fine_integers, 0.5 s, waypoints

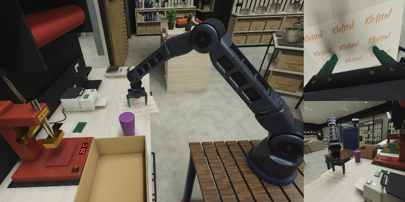R 608 585 913, 0 0 -100, 18 -98 0, 108. Camera -317 486 1586, 82 0 -57, -2 -100 -3
60806,58502,91296,-31282,-2812,-52,10788

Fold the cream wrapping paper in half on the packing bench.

60758,55363,96064,-29512,52,66,9396
